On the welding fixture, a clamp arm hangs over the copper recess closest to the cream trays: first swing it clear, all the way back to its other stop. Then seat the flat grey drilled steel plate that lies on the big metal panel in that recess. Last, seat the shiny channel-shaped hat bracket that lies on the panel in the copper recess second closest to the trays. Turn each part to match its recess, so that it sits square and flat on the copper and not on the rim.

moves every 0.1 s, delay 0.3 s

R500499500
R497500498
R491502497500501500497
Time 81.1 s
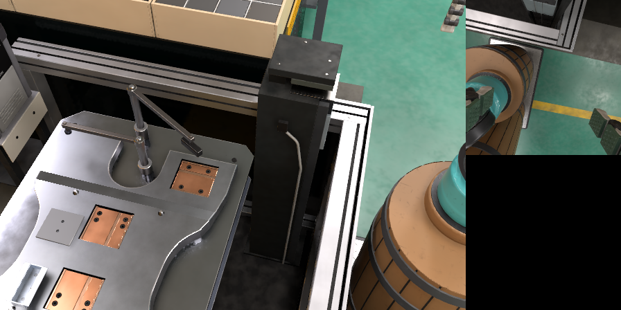C553 R602655459500600500526500597116

R482504495500502500500
R474505493500503500494
R467507492500504500500
R462509491500504501493
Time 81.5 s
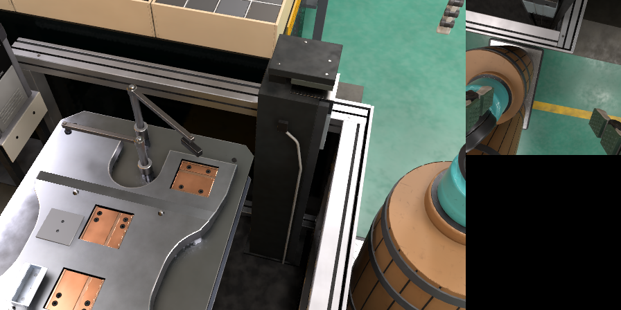C553 R599656459500600500527500596116

R459508490500504501500
R459507489499505501500
R459507488499505501500
R459507488499504501495
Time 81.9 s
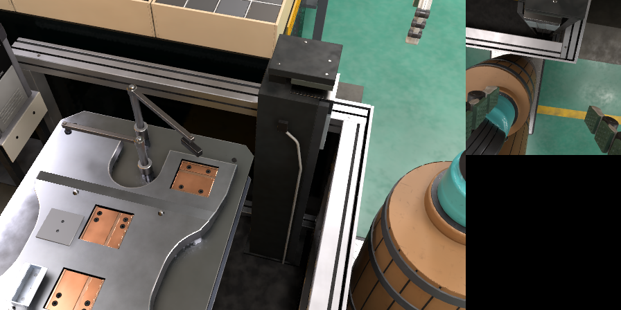C553 R585660455501600501532499595107

R459508488500504501500
R459508487500505502496
R459508487499505502500
R458508487499504501500
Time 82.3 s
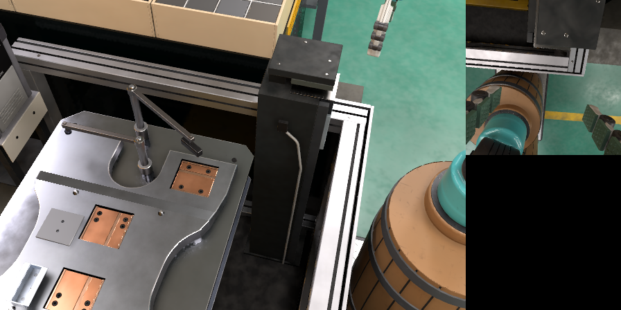C553 R567663450502600500539499592102

R457508488499504501500
R458508489500505501495
R458508490500505501500
R458508491499504501497
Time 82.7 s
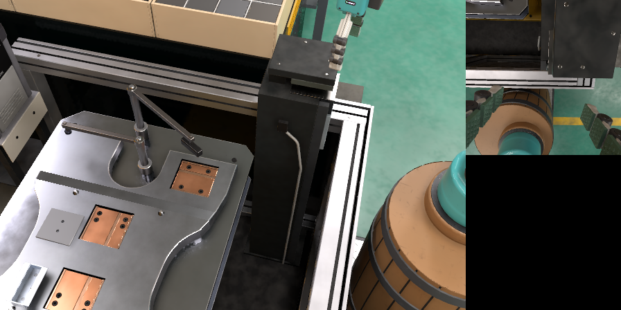C553 R549667444501600501545499589099

R458509491499504501500
R458510491499505501497
R458509490500505501500
R458509490500504501497
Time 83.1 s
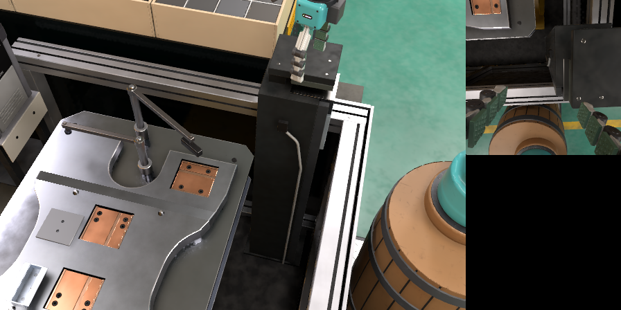C553 R531671440501600500551499586092

R459508490500504501500
R459508490499505501500
R459508489499505501500
R458508489500505501495
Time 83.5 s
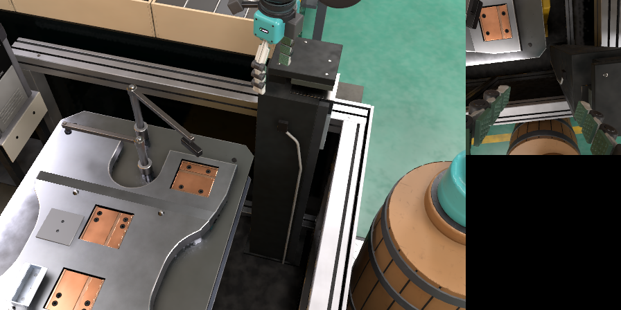C553 R513676435501600501557499582086

R458507489500504501500
R458508489500504501497
R459508489500504501500
R459508489500505500500
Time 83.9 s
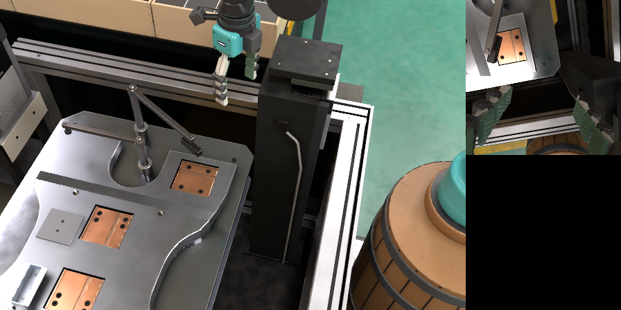C553 R495680431500600500563499578081

R462507490499504500500
R467507491499504501497
R474505492500503501500
R481503493500502501500
